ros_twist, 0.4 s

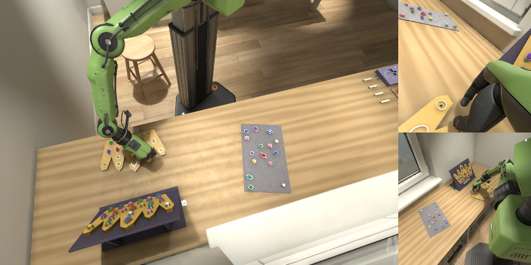R 226 -606 57, 2 20 -98, 99 10 4, 9, tips 15 29 124, 16 64 125, 7 43 70, -10 41 62. Base. Camera 579 -661 882, -29 30 -91, 71 71 0

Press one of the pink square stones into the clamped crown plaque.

twist: {linear: {x: 0.147, y: 0.084, z: 0.015}, angular: {x: 0.16, y: -0.18, z: -0.18}}
gripper: {position: 0.016}
thumb: {thumb_x: -0.001, thumb_y: -0.006, thumb_z: 0.000}
index: {index_x: -0.001, index_y: 0.005, index_z: 0.000}
middle: {middle_x: -0.001, middle_y: 0.000, middle_z: 0.006}
ring: {ring_x: 0.000, ring_y: 0.000, ring_z: 0.005}
cmd_vel: {linear: {x: 0.000, y: 0.000}, angular: {z: 0.000}}
